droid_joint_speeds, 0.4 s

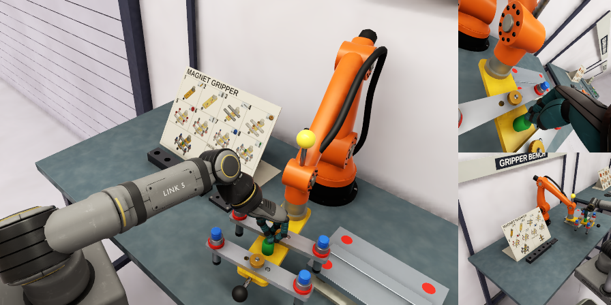R joints -81 -49 -83 109 -81 60 60, 463 -229 185, 0 0 -100, 77 -64 0, 0, tips 11 41 102, 18 37 104, 4 41 104. Torso joints 555. Base. Camera 105 -602 782, 45 67 -60, 83 -55 1

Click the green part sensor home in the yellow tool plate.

[0.01, 0.00, 0.02, -0.01, 0.02, 0.02, -0.02, 1.00, 0.000, 0.000, 0.000, 0.000, 0.000, 0.000, 0.000, 0.000, 0.000, 0.001, 0.000, 0.000, 0.000]
